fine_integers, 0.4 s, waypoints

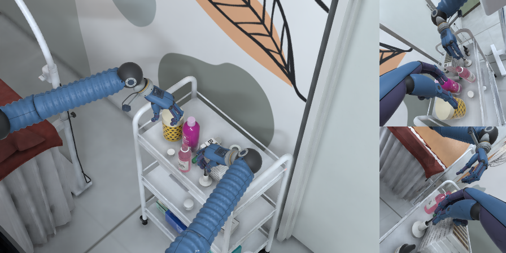R 885 -83 822, 0 30 -95, -9 95 30, 8, tips 15 31 144, 24 54 142, 6 54 142, -9 31 70. L 869 120 929, 6 0 -100, -57 82 -3, 54, tips 15 -7 144, 24 -76 142, 6 -76 142, -9 -31 71. Camera -32 -867 2623, 44 42 -79, 70 -72 1
88453,-8348,82173,-1377,30936,4732,816,1512,3068,14396,2394,5387,14227,632,5380,14167,-867,3144,7033,86861,12023,92920,-9175,29464,-290,5400,1507,-680,14376,2365,-7586,14208,647,-7575,14217,-863,-3106,7058

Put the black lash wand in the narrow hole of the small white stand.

88374,-8393,84956,-1374,30937,4725,2391,1520,2517,14416,2318,6073,14148,632,6132,14162,-869,3137,6984,86854,12011,92928,-9175,29464,-290,5372,1520,-683,14374,2360,-7540,14204,643,-7594,14223,-866,-3105,7069
